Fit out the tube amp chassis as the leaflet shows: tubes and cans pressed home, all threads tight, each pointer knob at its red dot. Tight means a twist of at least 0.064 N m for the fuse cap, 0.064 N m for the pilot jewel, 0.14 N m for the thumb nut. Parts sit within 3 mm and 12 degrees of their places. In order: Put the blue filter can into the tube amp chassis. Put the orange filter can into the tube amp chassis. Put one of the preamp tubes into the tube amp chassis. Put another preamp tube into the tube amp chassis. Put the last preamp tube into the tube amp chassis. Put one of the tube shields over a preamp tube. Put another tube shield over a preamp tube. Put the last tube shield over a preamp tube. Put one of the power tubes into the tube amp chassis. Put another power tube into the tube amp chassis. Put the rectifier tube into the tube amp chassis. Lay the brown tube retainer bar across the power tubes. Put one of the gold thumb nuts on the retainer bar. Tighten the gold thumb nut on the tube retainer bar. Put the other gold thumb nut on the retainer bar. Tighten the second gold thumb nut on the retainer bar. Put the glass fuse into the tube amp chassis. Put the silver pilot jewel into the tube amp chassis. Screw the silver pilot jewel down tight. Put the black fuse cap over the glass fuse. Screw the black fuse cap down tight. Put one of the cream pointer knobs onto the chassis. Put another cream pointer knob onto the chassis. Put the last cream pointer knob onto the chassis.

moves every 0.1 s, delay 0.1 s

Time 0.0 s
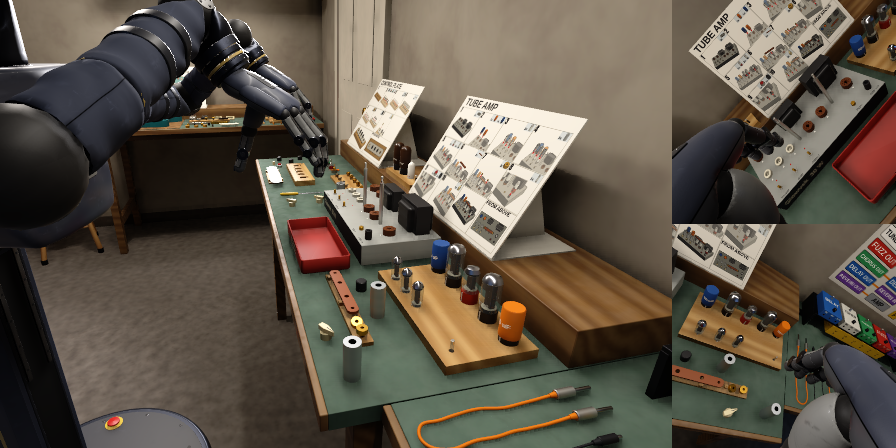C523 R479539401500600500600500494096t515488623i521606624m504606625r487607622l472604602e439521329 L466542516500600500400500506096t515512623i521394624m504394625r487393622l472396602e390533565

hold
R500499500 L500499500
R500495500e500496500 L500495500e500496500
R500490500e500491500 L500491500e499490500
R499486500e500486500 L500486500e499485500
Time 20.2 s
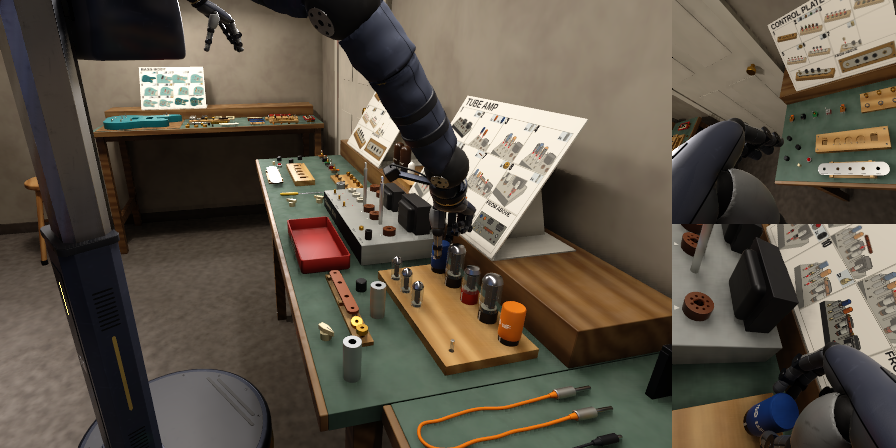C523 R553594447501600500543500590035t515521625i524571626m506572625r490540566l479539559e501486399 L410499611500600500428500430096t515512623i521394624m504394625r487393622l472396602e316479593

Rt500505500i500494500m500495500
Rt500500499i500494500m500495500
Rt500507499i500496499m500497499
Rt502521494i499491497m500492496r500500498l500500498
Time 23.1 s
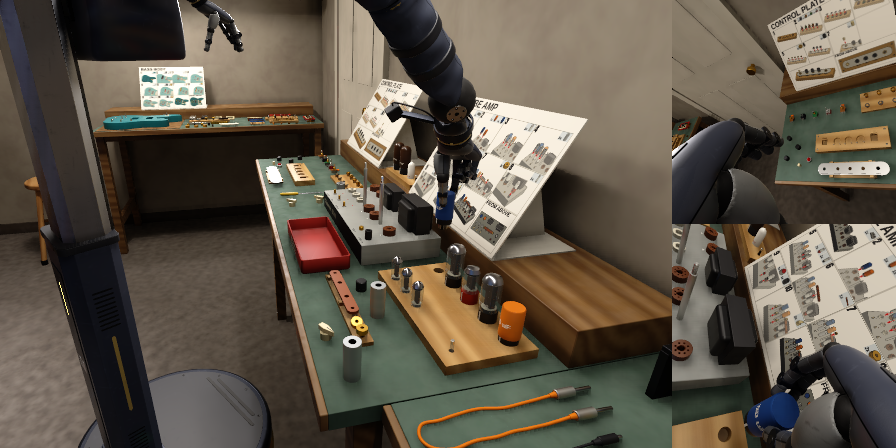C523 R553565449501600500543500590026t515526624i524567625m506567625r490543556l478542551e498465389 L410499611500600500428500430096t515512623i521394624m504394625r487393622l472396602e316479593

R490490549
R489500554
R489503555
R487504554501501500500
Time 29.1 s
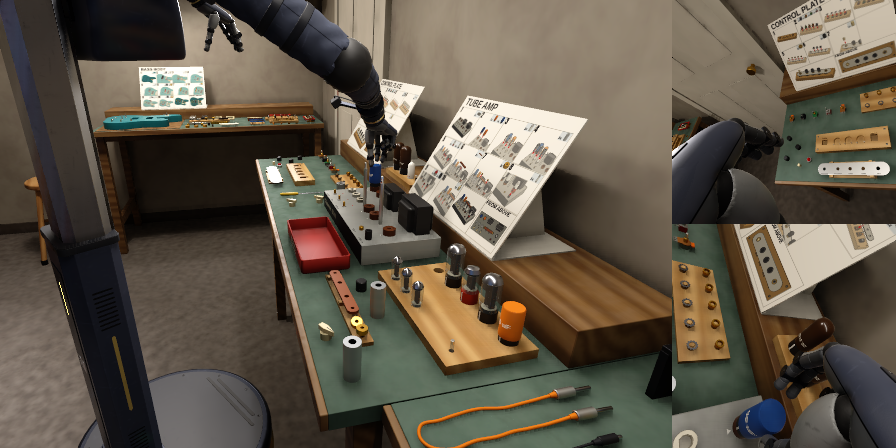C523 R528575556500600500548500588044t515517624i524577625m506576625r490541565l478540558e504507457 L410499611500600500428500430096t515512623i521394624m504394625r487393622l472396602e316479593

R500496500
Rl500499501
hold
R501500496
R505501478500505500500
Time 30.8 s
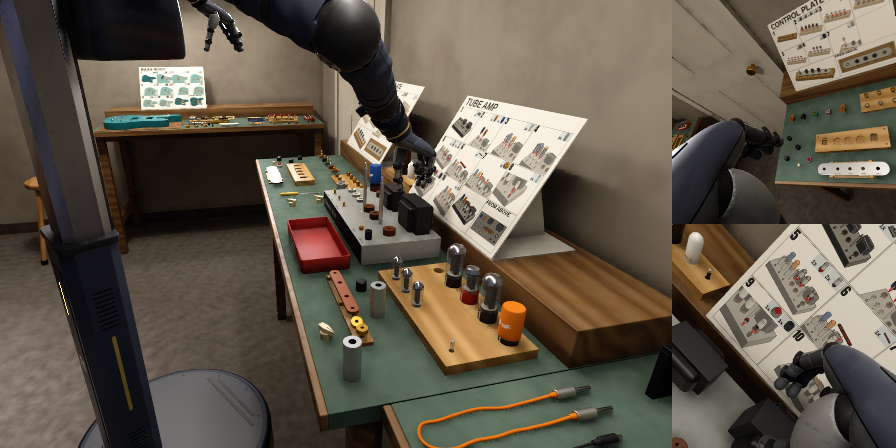C523 R544575490500600501589499545045t515517624i524577625m506577625r490541566l479539560e503496408 L410499611500600500428500430096t515512623i521394624m504394625r487393622l472396602e316479593

R514501444499514500500i500501500
R514501444499515501500
R514502444500515501500
R514502444500514500500
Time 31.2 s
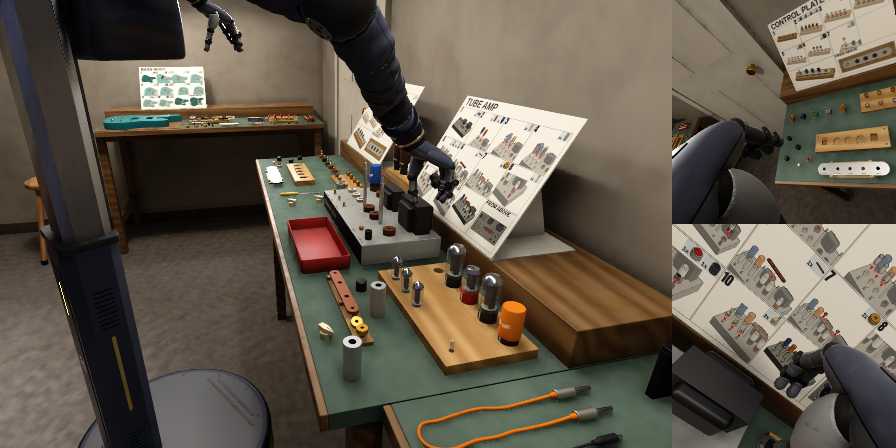C523 R550575466500600500597500525046t515516624i524577625m506577625r490541566l479539560e500486397 L410499611500600500428500430096t515512623i521394624m504394625r487393622l472396602e316479593

R514502444500514500500m500501500
R514501444500515500500
R514501445499515500500
R514501445499515500500
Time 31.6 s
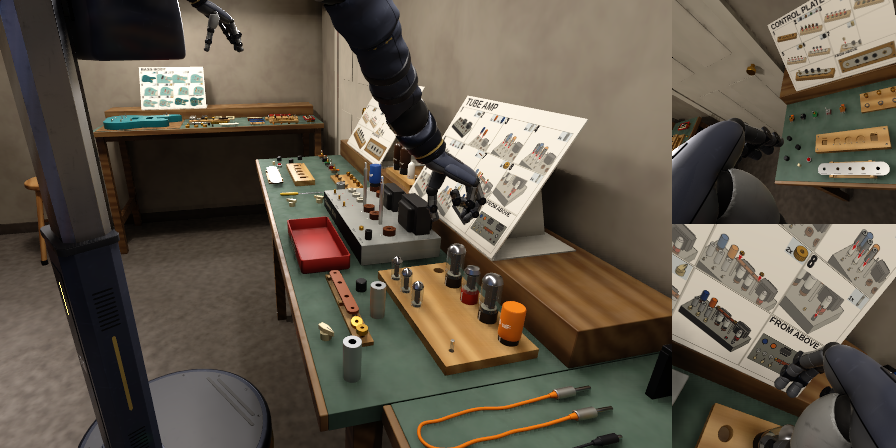C523 R556576442500600501600500504046t515516624i524578625m506578625r490541566l479539560e498476390 L410499611500600500428500430096t515512623i521394624m504394625r487393622l472396602e316479593

R513502445500514500500t500499500
R513502444500514500500
R513501444499515500500
R513501444499515500500
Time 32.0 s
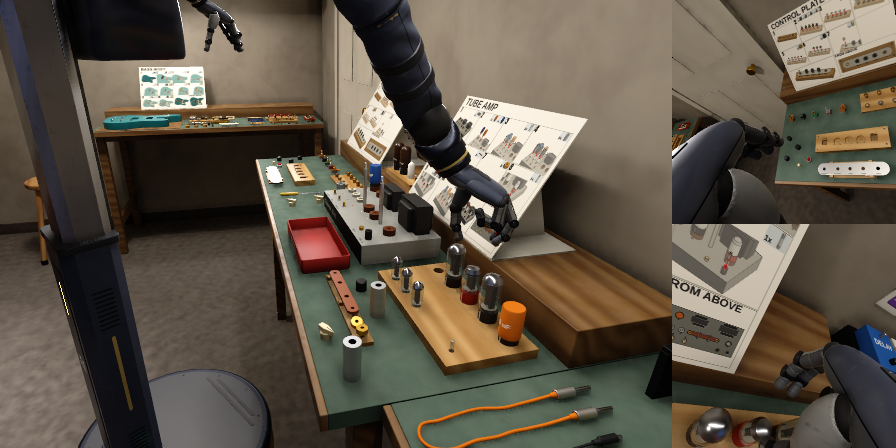C523 R562577418500600500598500482047t515516624i524578625m506578625r490541566l479539560e497469388 L410499611500600500428500430096t515512623i521394624m504394625r487393622l472396602e316479593

R513502445500514500500i500501500
R513506447500514500500
R512512453500512500500
R507520469499508500500
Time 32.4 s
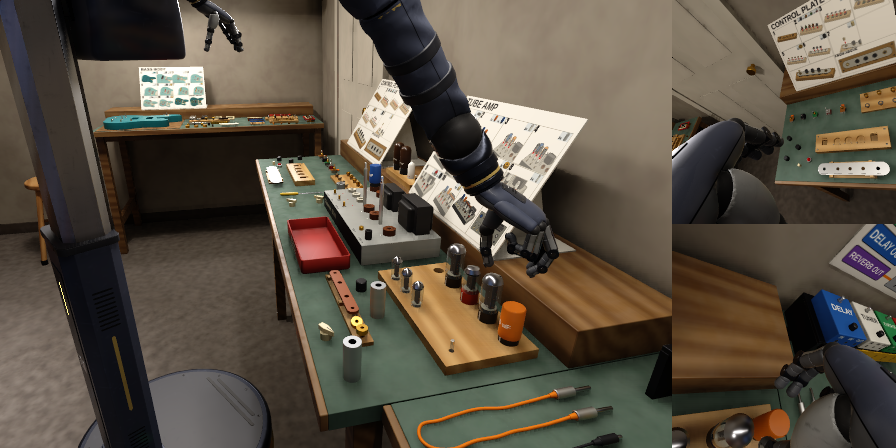C523 R568578395500600501592501462047t515516624i524578625m506578625r490541566l479539560e497468387 L410499611500600500428500430096t515512623i521394624m504394625r487393622l472396602e316479593

R502523486
R500516498
hold
hold
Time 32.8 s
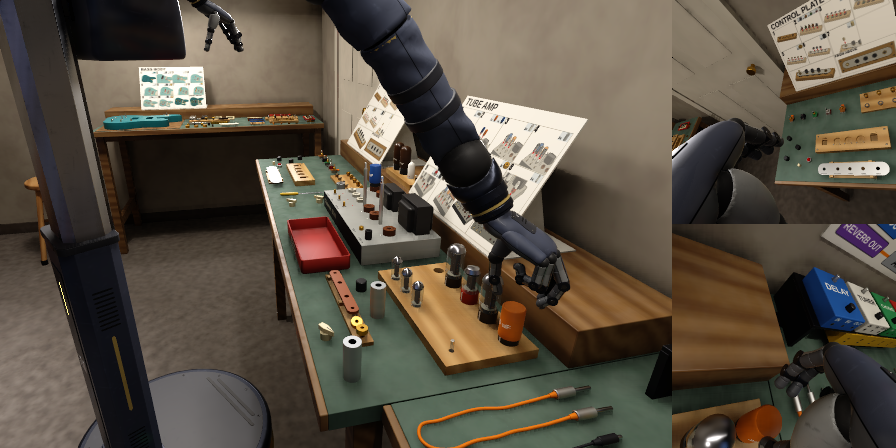C523 R569586389500600500591500458047t515516624i524578625m506578625r490541566l479539560e496477389 L410499611500600500428500430096t515512623i521394624m504394625r487393622l472396602e316479593

hold
R498508499500501500500
R496517498e499512504
R496521499e500516506
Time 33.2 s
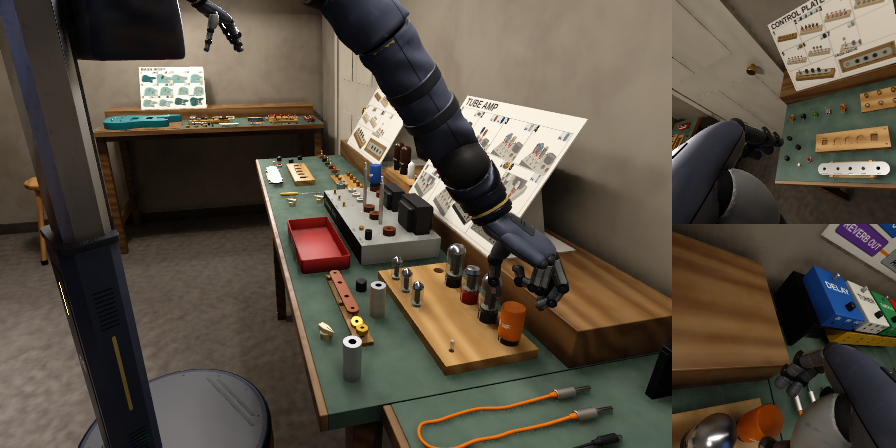C523 R569588389500600500590500457047t515516624i524578625m506578625r490541566l479539560e496478389 L410499611500600500428500430096t515512623i521394624m504394625r487393622l472396602e316479593

R499518499
R499511500
hold
hold
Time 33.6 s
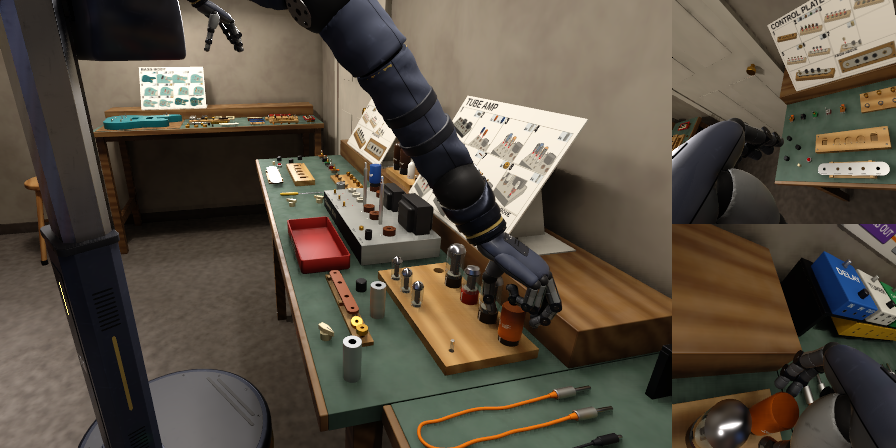C523 R568594389500600500590500457047t515516624i524578625m506578625r490541566l479539560e496484391 L410499611500600500428500430096t515512623i521394624m504394625r487393622l472396602e316479593

Rt500504500i500496500m500496500
Rt500505500i500495500m500495500
hold
Rt500504500i500495500m500496500
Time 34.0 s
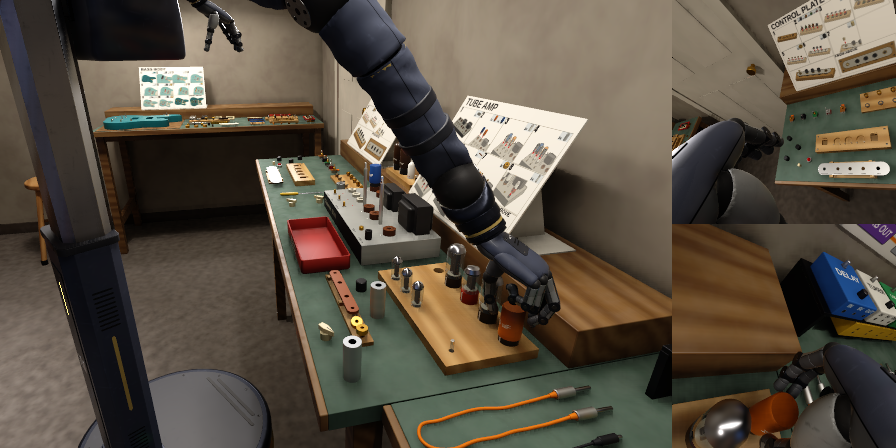C523 R568594389500600500590500457040t515519624i524575625m506574625r490541566l479539560e496484391 L410499611500600500428500430096t515512623i521394624m504394625r487393622l472396602e316479593

R500500500t500504500i500495500m500496500
Rm500496500
Rt500504500i500495500m500496500
Rt500504500i500495500m500496500
Rt500499500i499500500m500501500
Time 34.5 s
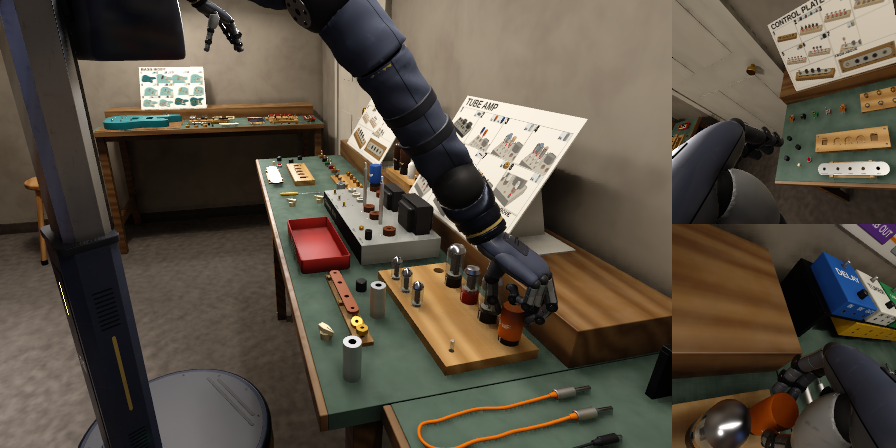C523 R568594389500600500590500457031t515523624i524569625m506569625r490541566l479539560e496484391 L410499611500600500428500430096t515512623i521394624m504394625r487393622l472396602e316479593

Rt501512497i499495498m500495498r500500498l500501499
Rt502525493i498489497m500490496r500500497l501500497
Rt503533488i498484495m499484494
Rr500500497l501500497
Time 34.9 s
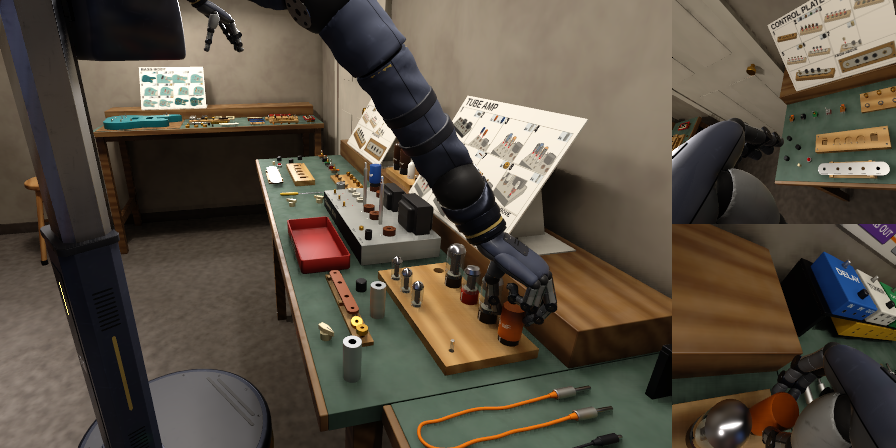C523 R568594389500600500590500457027t515526624i524568625m506568625r490541564l479539558e496484391 L410499611500600500428500430096t515512623i521394624m504394625r487393622l472396602e316479593

R500499500t503532488i498482495m499484494r500500497l501500497
R500495500m500484494
R500491500r499500497l500500498
R500489499r499500497l500500498
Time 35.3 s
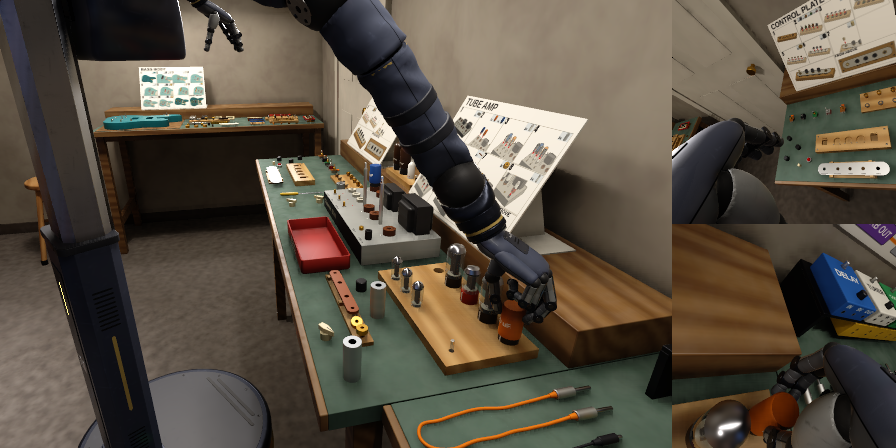C523 R568593389500600500590500457026t514526624i524567625m506568625r491540561l480539555e496483391 L410499611500600500428500430096t515512623i521394624m504394625r487393622l472396602e316479593

R500489500
R500487500t504532488r500501497l500501498
R500487500
R500491500
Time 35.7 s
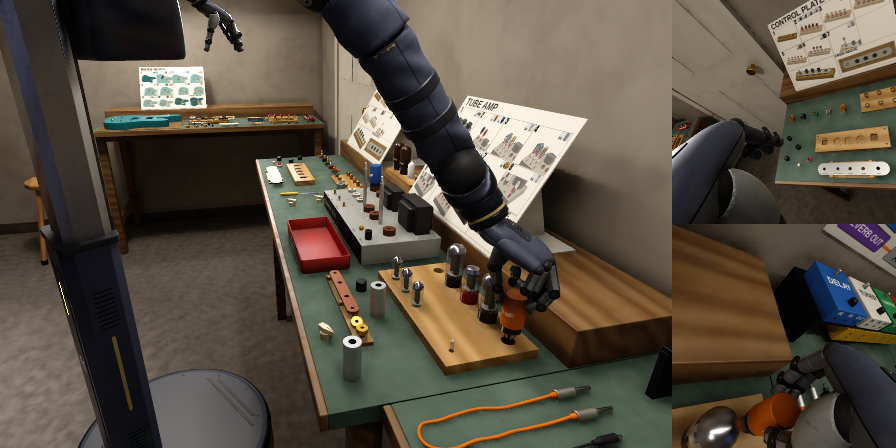C523 R568588389500600500590500457026t514526624i524567625m506568625r490541558l479540552e496479389 L410499611500600500428500430096t515512623i521394624m504394625r487393622l472396602e316479593

hold
Rt505532488r500501499l500501499
R500500500
R500498500
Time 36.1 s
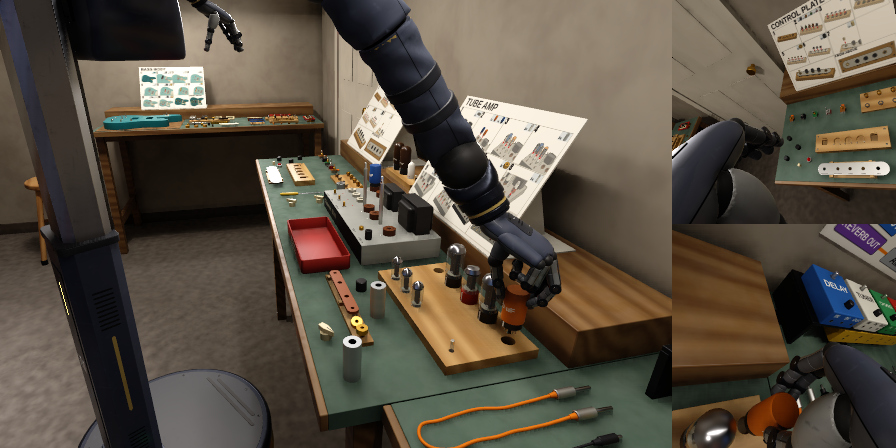C523 R568587389500600500590500457026t515526624i524567625m506567625r490542557l478541551e496476389 L410499611500600500428500430096t515512623i521394624m504394625r487393622l472396602e316479593

R500486500r499501499l500501500
R499472500
R498459503
R497452508
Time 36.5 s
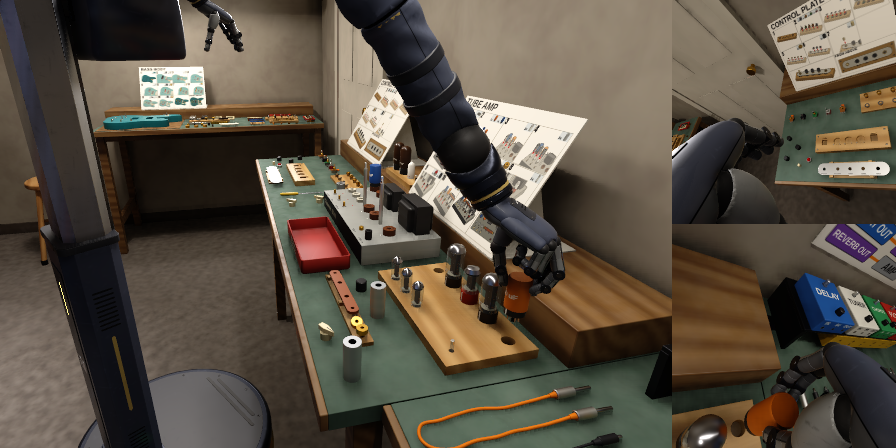C523 R568579389500600500590500457026t515526624i524567625m506567625r490542556l478542551e497471388 L410499611500600500428500430096t515512623i521394624m504394625r487393622l472396602e316479593

R495454521
R491464536
R489480547
R488492552
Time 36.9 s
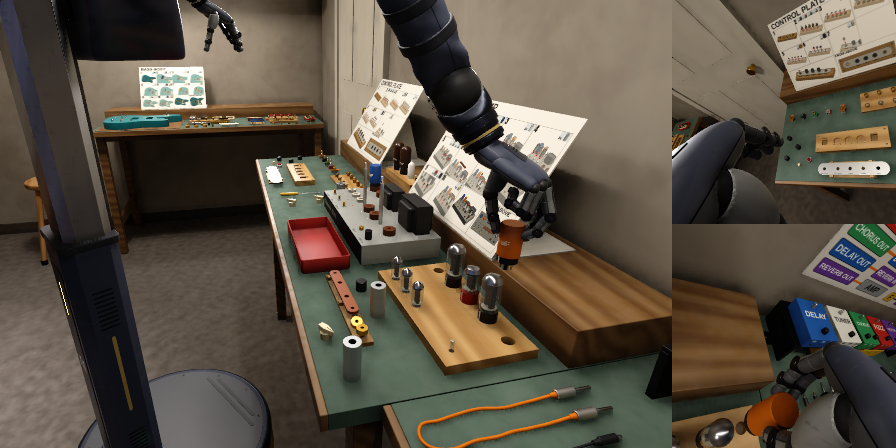C523 R565561400500600500590500457026t515526624i524567625m506567625r489543556l478542551e496454386 L410499611500600500428500430096t515512623i521394624m504394625r487393622l472396602e316479593

R487499554
R488500553
R488499553
R488499554
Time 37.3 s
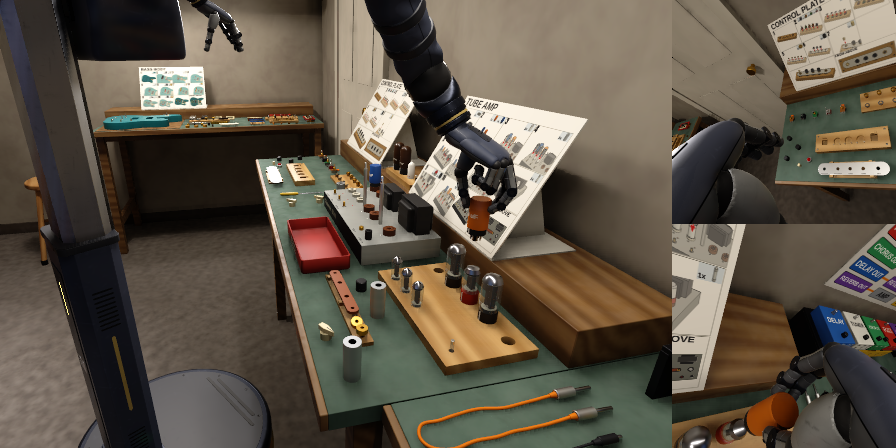C523 R560561423500600500590500457026t515526624i524567625m506567625r489543556l478542551e497459387 L410499611500600500428500430096t515512623i521394624m504394625r487393622l472396602e316479593

R487499554
R487498554
R488498553
R488499553
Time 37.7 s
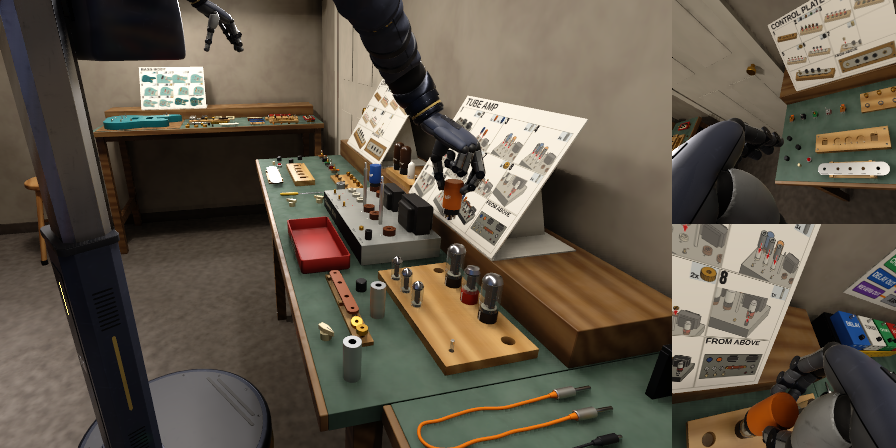C523 R554560446500600500590500457026t515526624i524567625m506567625r489543556l478542551e499474391 L410499611500600500428500430096t515512623i521394624m504394625r487393622l472396602e316479593

R487499553e508538529
R487498554
R487498554
R486499553500501500500
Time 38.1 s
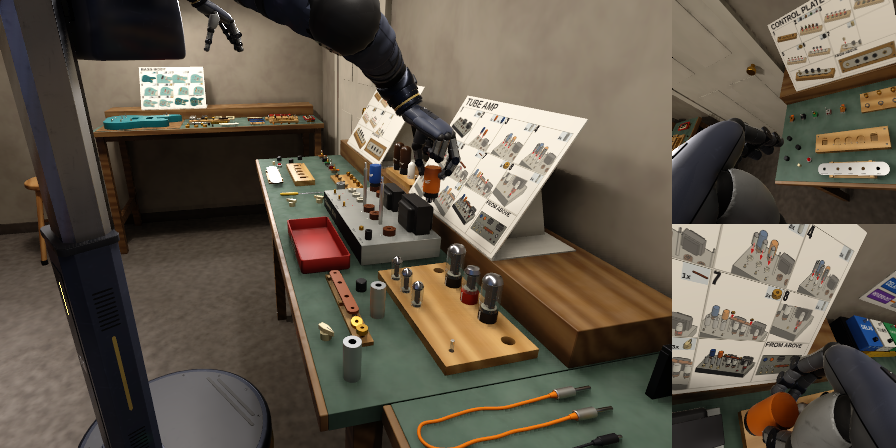C523 R549559469500600500590500457026t515526624i524567625m506567625r489543556l478542551e502490402 L410499611500600500428500430096t515512623i521394624m504394625r487393622l472396602e316479593

R487499553
R488499553
R488498554e504519547
R487498554e503514549
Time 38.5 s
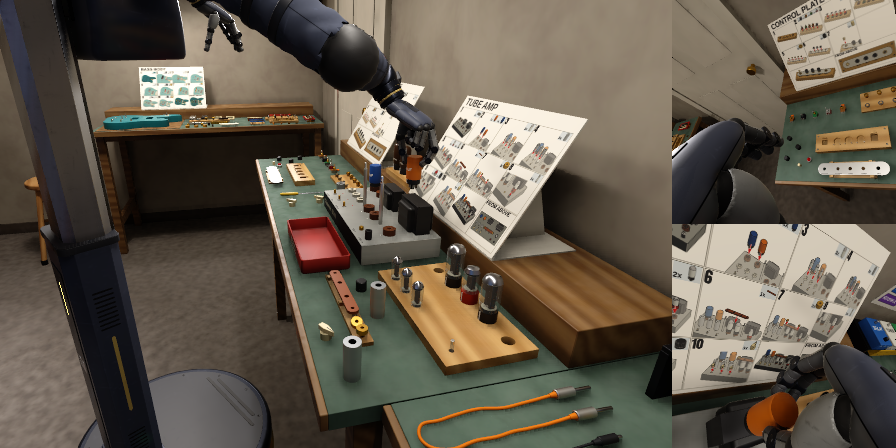C523 R543559492500600500590500456026t515526624i524567625m506567625r489543556l478542551e503504421 L410499611500600500428500430096t515512623i521394624m504394625r487393622l472396602e316479593

R487498554
R487498553
R487498553
R487499553
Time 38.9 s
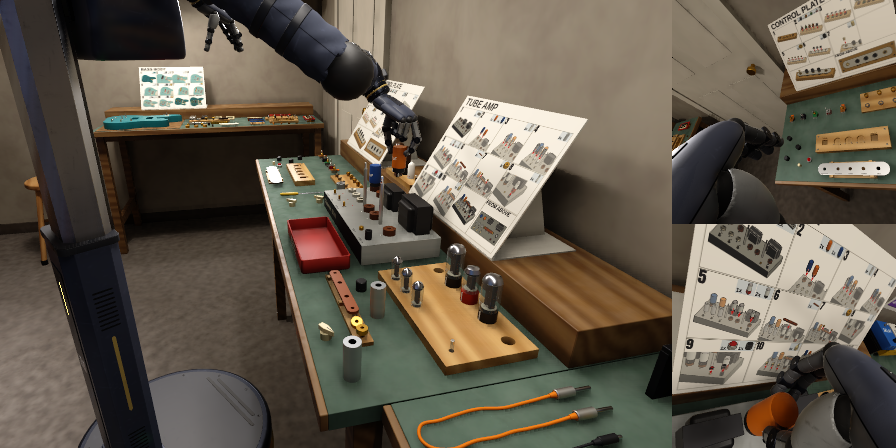C523 R538558515500600500590500456026t515526624i524567625m506567625r489543556l478542551e503509443 L410499611500600500428500430096t515512623i521394624m504394625r487393622l472396602e316479593

R487504552
R488510549e488499548
R491523538501500499500e487501538
R494533525
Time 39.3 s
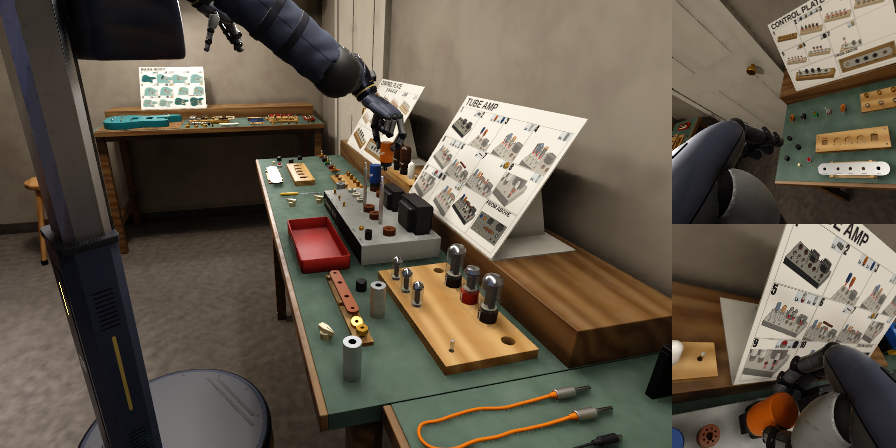C523 R532561536500600499590500456026t515526624i525567625m506567625r489543556l478542551e499511465 L410499611500600500428500430096t515512623i521394624m504394625r487393622l472396602e316479593

R496535512
R499528503
R500516499
R500505499
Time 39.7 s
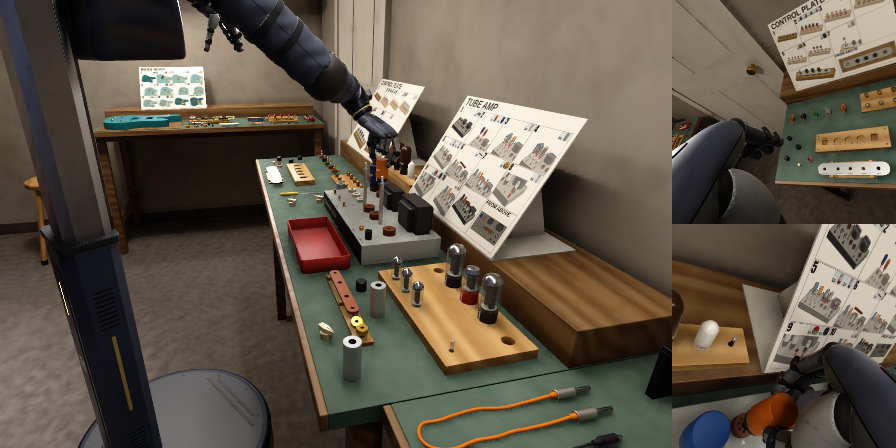C523 R531574541500600500590500456026t515526624i525567625m506567625r489543556l478542551e493513474 L410499611500600500428500430096t515512623i521394624m504394625r487393622l472396602e316479593

hold
hold
R500504500
R501508500
R501508499
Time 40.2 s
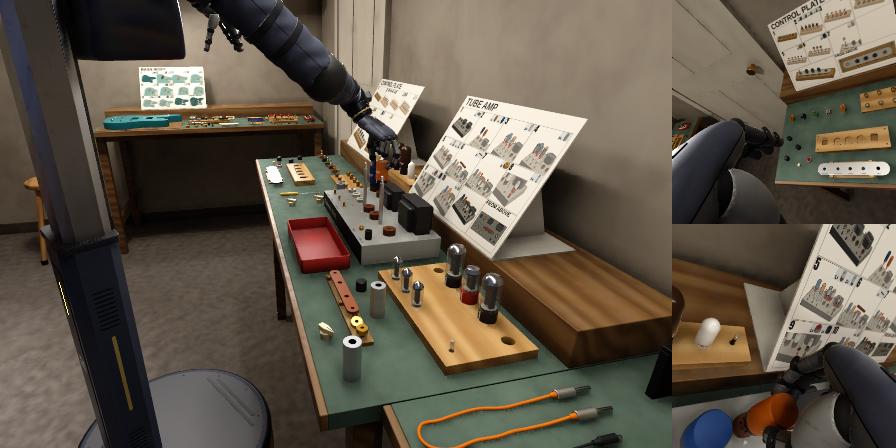C523 R531575541500600500590500456026t515526624i525567625m506567625r489543556l478542551e492514474 L410499611500600500428500430096t515512623i521394624m504394625r487393622l472396602e316479593

R500505500
R499504500
R499504500
R500505500
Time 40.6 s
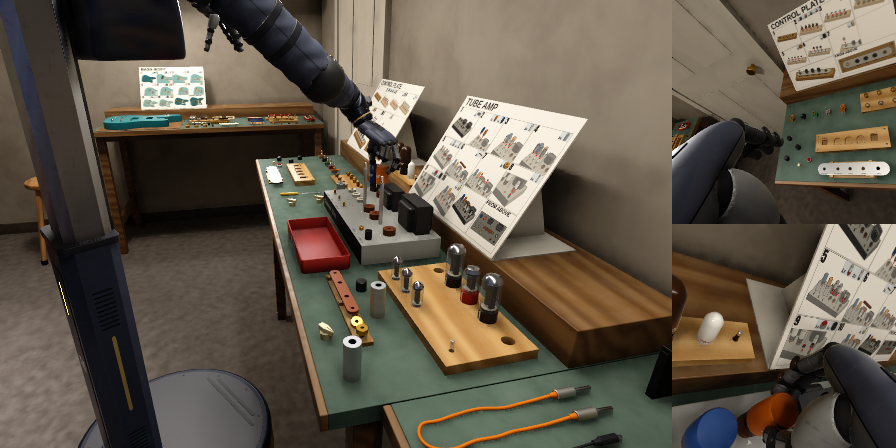C523 R531578541500600500590500456026t515526624i525567625m506567625r489543556l478542551e491514475 L410499611500600500428500430096t515512623i521394624m504394625r487393622l472396602e316479593

R500507500
R500506499
hold
hold
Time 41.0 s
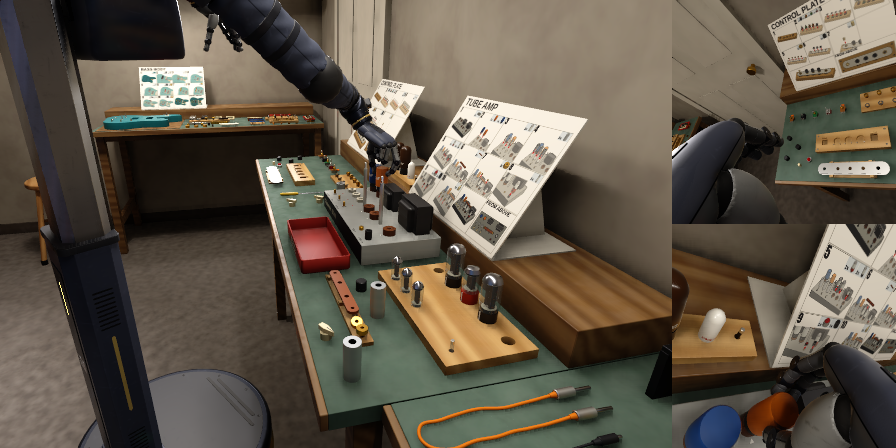C523 R531580541501600500590500456026t515526624i525567625m506567625r489543556l478542551e491515475 L409499611500600500428500430096t515512623i521394624m504394625r487393622l472396602e316479593

hold
R500507499
R500511499
R500513499t505532488i497482494m499485495r500501500
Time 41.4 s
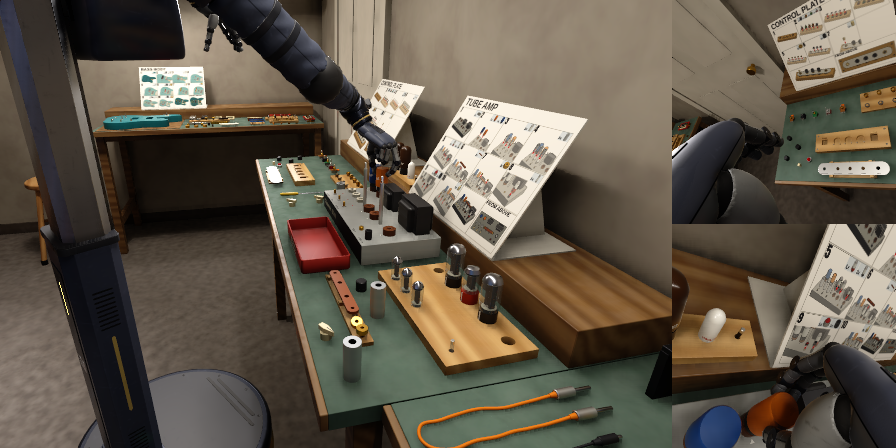C523 R531580542501600501590500456026t515526624i525567625m506567625r489543556l478542551e491515475 L410499611500600500428500430096t515512623i521394624m504394625r487393622l472396602e316479593

R500516498
Rt503532487i497484494m500485494
hold
hold
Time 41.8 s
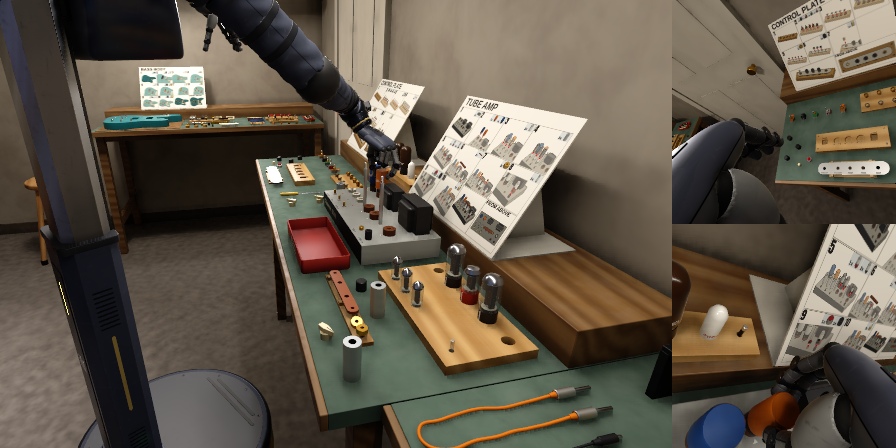C523 R531582542501600501590499456026t515526624i524567625m505567625r490543556l478542551e490515476 L409499611500600500428500430096t515512623i521394624m504394625r487393622l472396602e316479593

R500511499
R500510499
R500505499
R500500499t503525492i498488497m500489496
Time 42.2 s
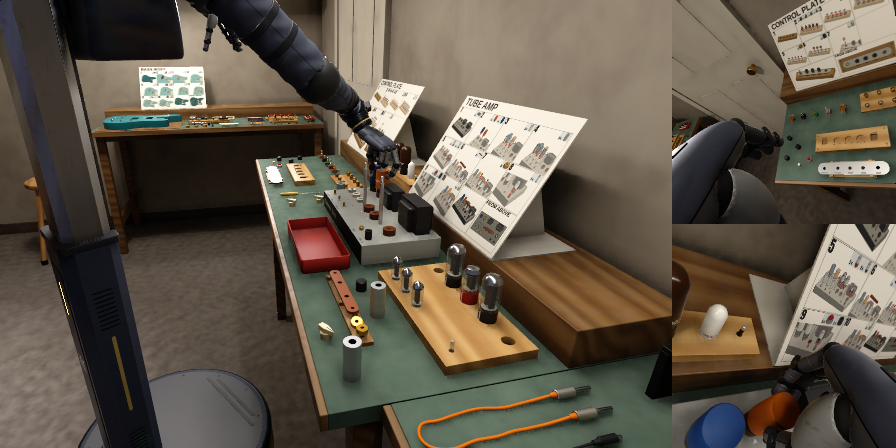C523 R531582541501600501590499456026t515526624i524567625m506567624r490543556l478542551e490515476 L409499611500600500428500430096t515512623i521394624m504394625r487393622l472396602e316479593

R501499499t501509498i499496499m500496499
Rt500499500i500501500m500501500
Rt500498500i500502500m500502500
Rt500497500i500503500m500503500
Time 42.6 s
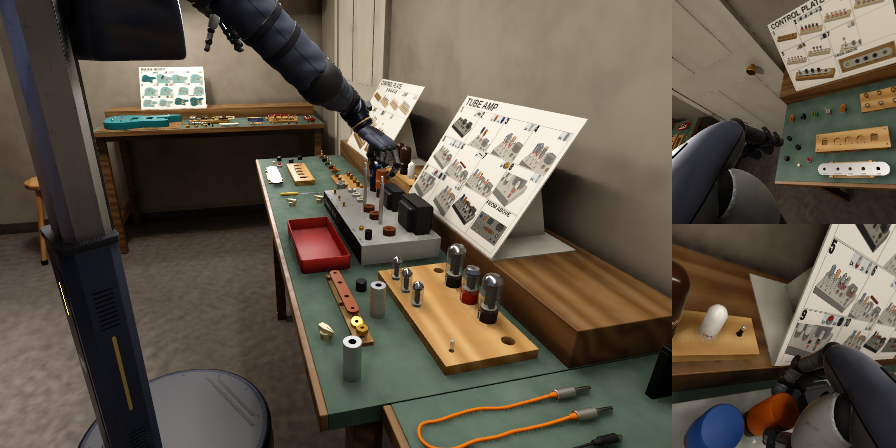C523 R531581541500600500590500456029t515524624i524568625m506568625r490543556l478542551e490515475 L410499611500600500428500430096t515512623i521394624m504394625r487393622l472396602e316479593

R500500500t500497500i500504500m500504500
Rt500494500i500507500m500507500r500498503l501498502
Ri500505500r500499503l500499503
Rt500497500r500498507l501498506
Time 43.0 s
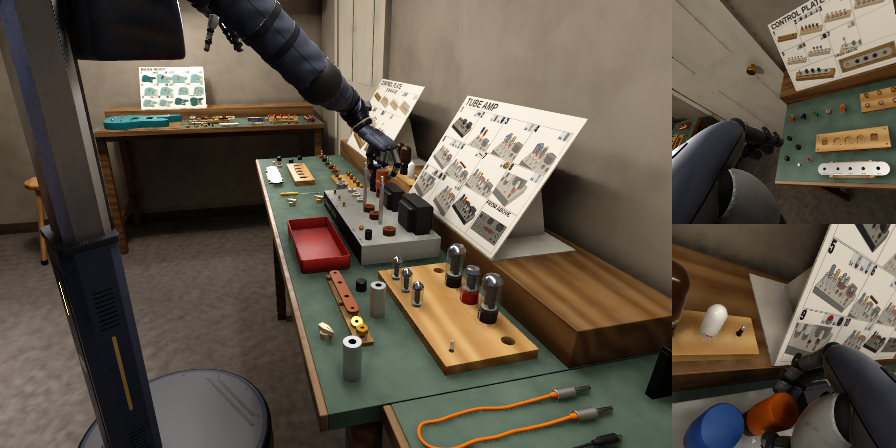C523 R531581541500600500590500456037t515520624i524573625m506573625r490543557l478541551e490515475 L410499611500600500428500430096t515512623i521394624m504394625r487393622l472396602e316479593

Rr500500504l500499504
R500498500
R500491500m500500501r500500502l500500502
R500483500
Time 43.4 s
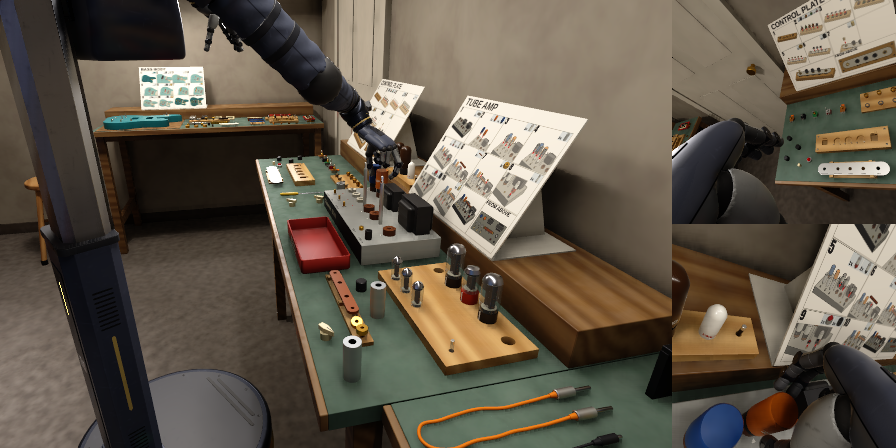C523 R531581541500600500590500456044t515517624i524576625m506576625r490541562l478539557e490515475 L410499611500600500428500430096t515512623i521394624m504394625r487393622l472396602e316479593

R500480500r500500502e508493497
R500482500r500500502l501500501e508493498
R500489500l501500501
Rr500499501
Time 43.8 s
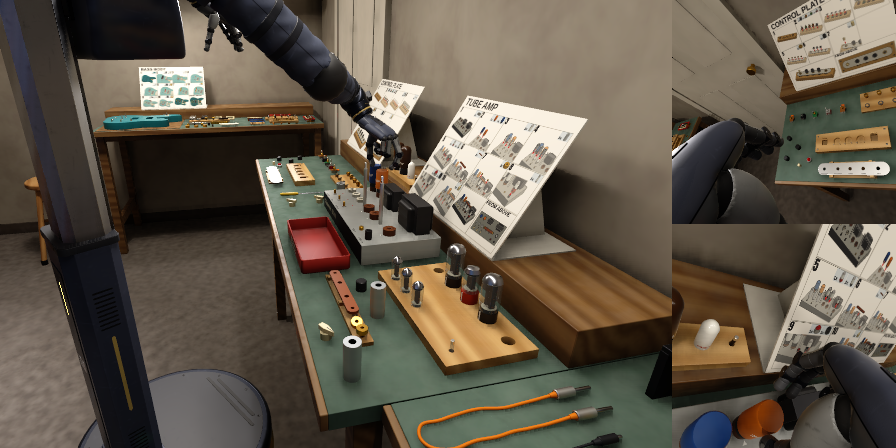C523 R531574541501600500590500456044t515517624i524576625m506576626r490541565l478539558e493513474 L410499611500600500428500430096t515512623i521394624m504394625r487393622l472396602e316478593

R500499500r500499501
hold
R500499497500499500500m500499499
R500497481500492500500m500499500
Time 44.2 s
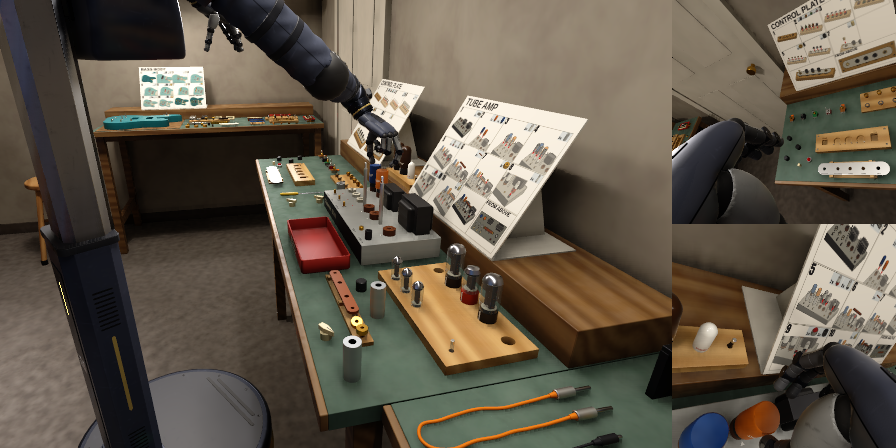C523 R531573541500600500590500456044t515517624i524576625m506576626r490540566l479539559e494513473 L410499611500600500428500430096t515512623i521394624m504394625r487393622l472396602e316479593

R500494462500484501500m500499500
R499491448500478501500t500505500i499498500m500498500r500500499
R499490444500476500500t500502501m500499500r501500500
R499490443500475500500t500505500m500497499r500500499
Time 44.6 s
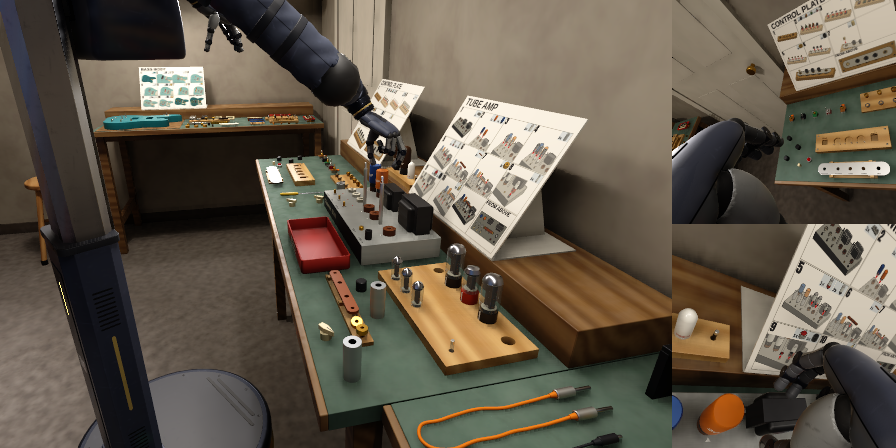C523 R531570528500600500597500475042t515518624i524575625m506575625r490540566l479539559e499513453 L410499611500600500428500430096t515512623i521394624m504394625r487393622l472396602e316479593

R498490444500475501500t500500501m500499500r500500501e511471423
R498490445500475501500e507462426
R498490445500475501500t500499500i501501500e502455430
R499489445500475500500i501499500e497448435
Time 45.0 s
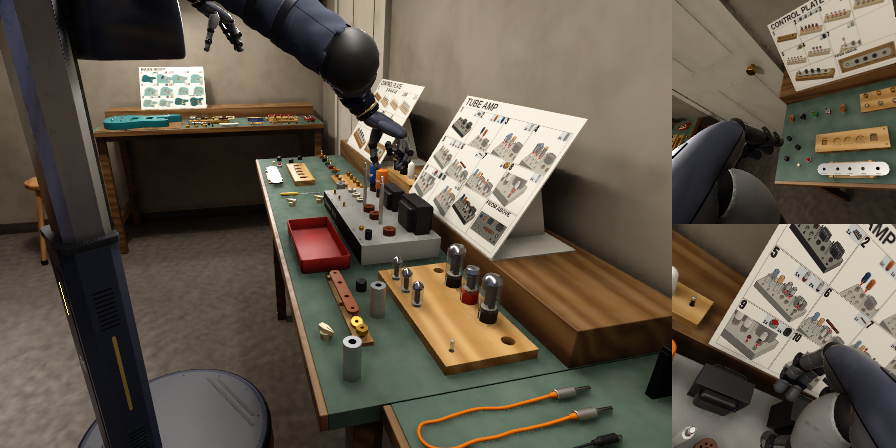C523 R531566504500600500599500512038t515520625i523574625m506573625r490540566l479539559e504502421 L410499611500600500428500430096t515512623i521394624m504394625r487393622l472396602e316479593

R499489444500476500500t500501499m500499500
R500490444500476501500t500506499i500499500m500498499r500500499
R500490445500475501500t500502500i500498500m500498500
R500489445501475501500t500504500i499499500m500498500
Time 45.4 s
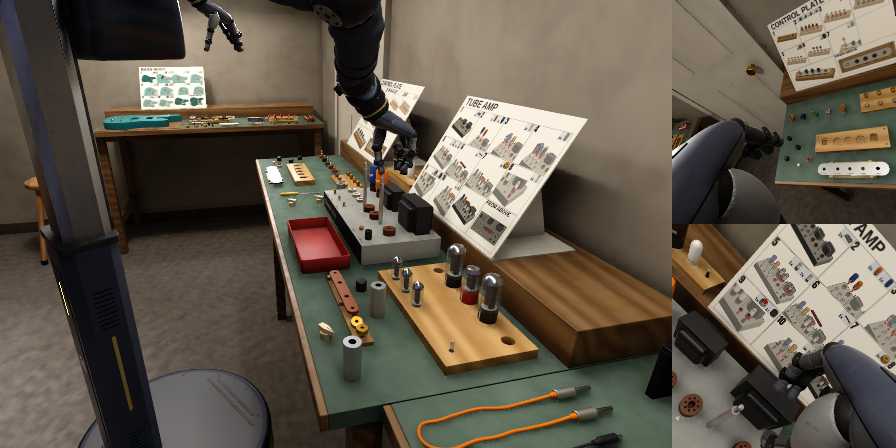C523 R530561480500600500588500547036t515522624i524573625m506573625r490540566l479539559e501479395 L410499611500600500428500430096t515512623i521394624m504394625r487393622l472396602e316479593

R500490444501476501500t500499501i500498501
R500491444500476500500t500503500i500499500m500499500
R500495445500476500500t500499500
R500508451500479500500i500499500
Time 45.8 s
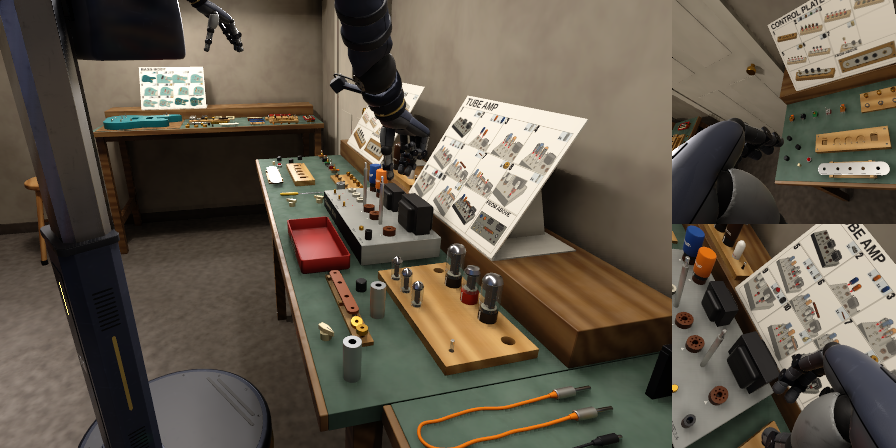C523 R530557456500600500566500576032t515524625i524571626m506571625r490540566l479539559e494453385 L410499611500600500428500430096t515512623i521394624m504394625r487393622l472396602e316479593

R500524460500483501500
R500537476501489501500
R500544489500495501500
R500546499
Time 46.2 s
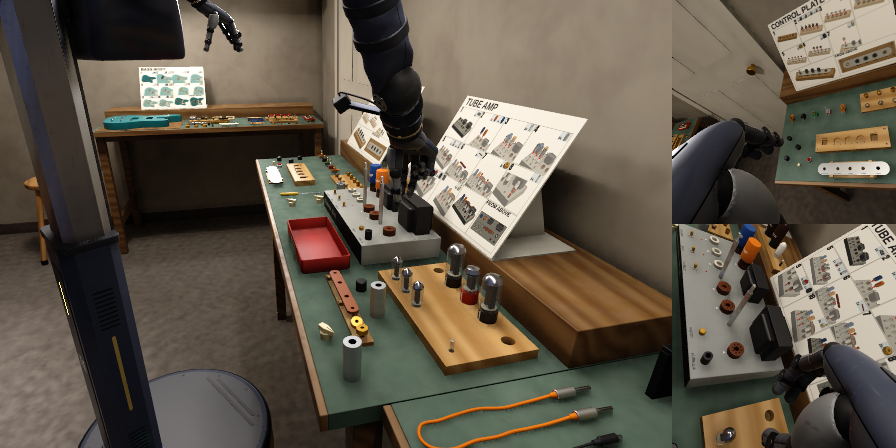C523 R530565439500600500545500590032t515523624i524570626m506570625r490540566l479539559e493452383 L410499611500600500428500430096t515512623i521394624m504394625r487393622l472396602e316479593

R500546501
R500540502500500499500
R500533500
R500519500
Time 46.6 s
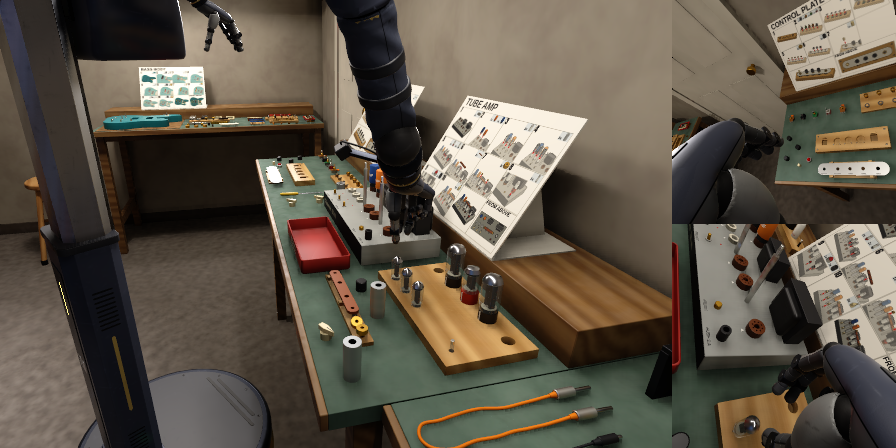C523 R530584439499600500543500590032t515523624i524570626m506570625r490540566l479539559e497467388 L410499611500600500428500430096t515512623i521394624m504394625r487393622l472396602e316479593

R500506500
hold
hold
hold
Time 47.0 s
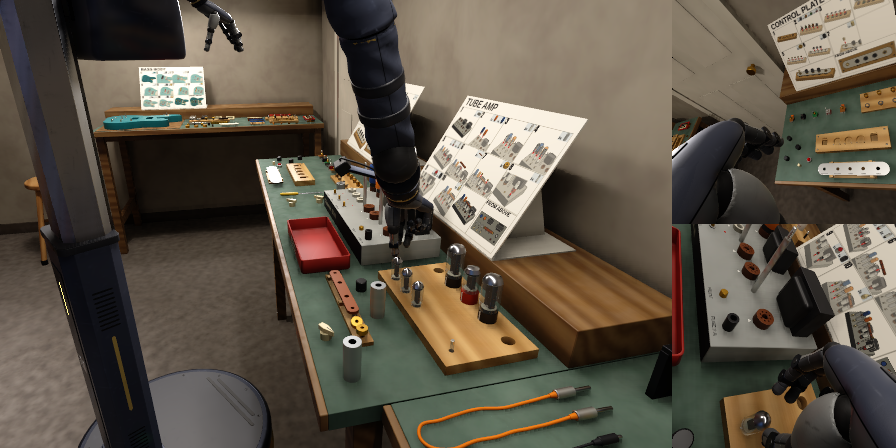C523 R530589439500600500543500590032t515523624i524570626m506570625r490540566l479539559e498471390 L410499611500600500428500430096t515512623i521394624m504394625r487393622l472396602e316479593

hold
R499509498
R498519496
R498523497
